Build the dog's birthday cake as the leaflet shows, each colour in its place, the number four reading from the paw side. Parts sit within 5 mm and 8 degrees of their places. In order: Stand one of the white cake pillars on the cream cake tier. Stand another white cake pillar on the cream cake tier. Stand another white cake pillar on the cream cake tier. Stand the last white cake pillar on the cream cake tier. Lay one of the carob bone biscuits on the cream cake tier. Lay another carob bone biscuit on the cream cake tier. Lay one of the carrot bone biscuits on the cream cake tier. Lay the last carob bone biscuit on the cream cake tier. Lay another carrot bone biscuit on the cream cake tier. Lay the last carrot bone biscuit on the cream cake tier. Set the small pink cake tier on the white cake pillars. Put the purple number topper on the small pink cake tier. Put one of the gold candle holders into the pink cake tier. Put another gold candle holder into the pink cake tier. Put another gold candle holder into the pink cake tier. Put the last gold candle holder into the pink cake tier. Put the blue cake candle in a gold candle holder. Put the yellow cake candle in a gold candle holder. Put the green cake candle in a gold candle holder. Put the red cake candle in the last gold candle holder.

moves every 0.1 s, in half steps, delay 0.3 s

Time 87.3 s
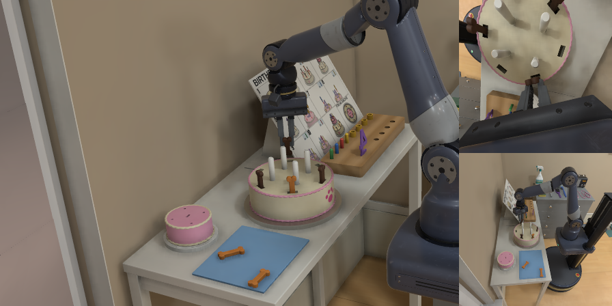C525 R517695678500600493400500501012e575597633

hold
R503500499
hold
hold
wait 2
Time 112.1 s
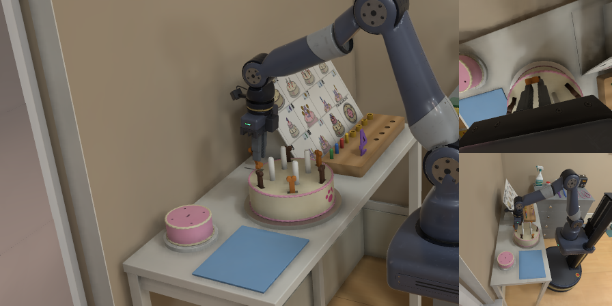C525 R498696667490599506551500586012e570598628

R503504499
R503508499498500499500
R502508501
R499506502
R499504502
R500504500501500503500
R503504499507500513500
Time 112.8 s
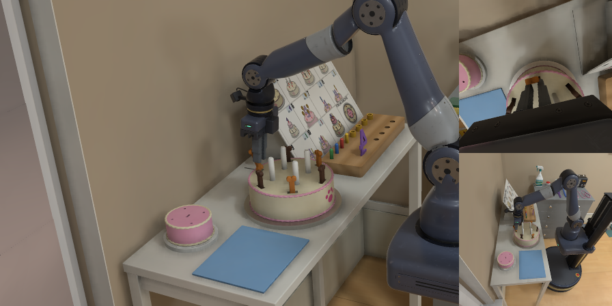C525 R498697667490599505551500586012e569598628

R508506497513500522500
R509508496515500528500
R509510496515500528500
R509512496514500525500
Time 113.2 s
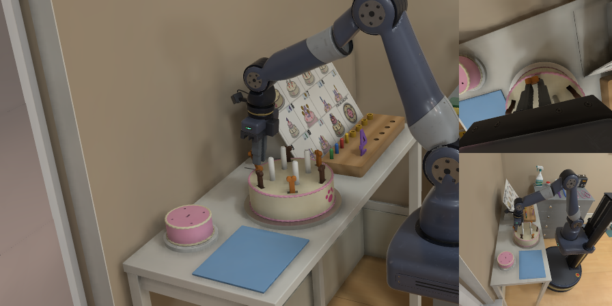C525 R498699667487599508551500586013e570598628

R506512496512500520500
R504508497507500513500
R503504499504500506500
hold
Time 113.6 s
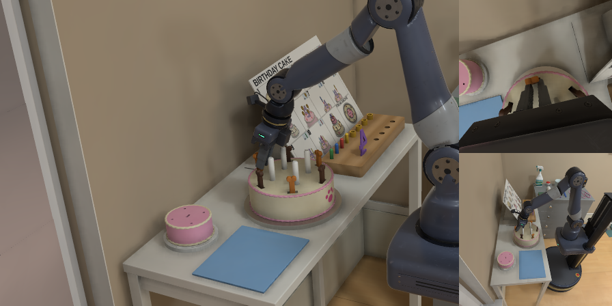C525 R500701666467593519551501586013e577594624

R502500501
hold
hold
R502500501500500500506
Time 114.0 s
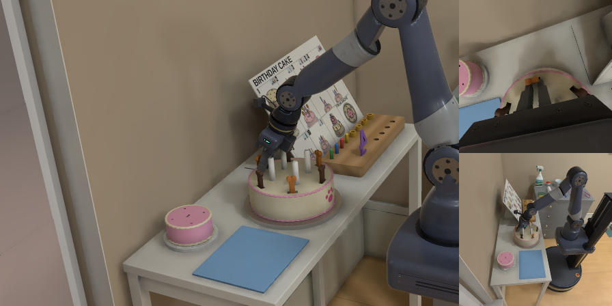C525 R500703666462590522551500586012e578594623

hold
hold
hold
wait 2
R510480494
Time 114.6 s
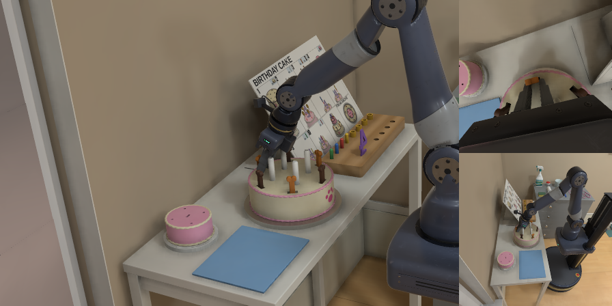C525 R500703666462590522551500586018e578594623

R517462488
R511450483498500499500
R497450479496500494540
R471458465496500491540
R445468454493500487540
R428482448492500485540
